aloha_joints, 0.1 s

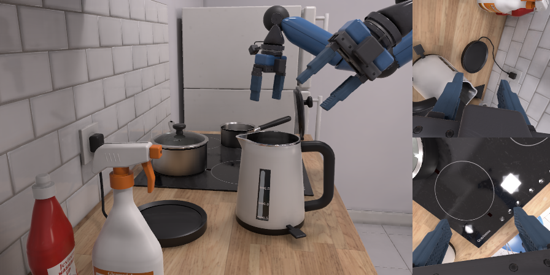R joints 0 45 73 1 -113 -141, 680 -216 228, 9 1 -100, -63 -77 -7, 94. L joints 1 17 127 -6 -98 91, 599 245 311, 71 11 -70, 70 5 71, 54. Torso joints 819. Camera 692 904 401, 15 -95 -26, -99 -15 -1
[0.016, 0.303, 2.209, -0.097, -1.718, 1.595, 0.57, 0.004, 0.778, 1.280, 0.009, -1.964, -2.452, 1.00, 0.819]

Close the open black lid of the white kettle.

[-0.022, 0.220, 2.288, -0.130, -1.642, 1.333, 0.57, 0.004, 0.777, 1.281, 0.009, -1.964, -2.452, 1.00, 0.819]
